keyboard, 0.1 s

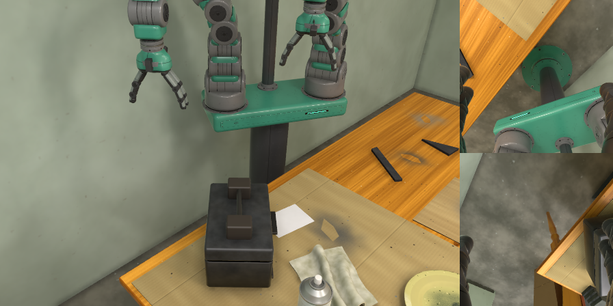R -199 513 1032, 0 100 0, 98 0 -18, 126, tips 0 -75 146, 12 74 147, -12 74 147. L 230 455 1159, 0 100 0, -98 0 18, 126, tips 0 75 145, 12 -74 147, -12 -74 147. Camera 841, 0 56 83, 100 0 0

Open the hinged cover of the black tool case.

L> r1 thumb 0 -1 0 index 0 1 0 middle 0 1 0
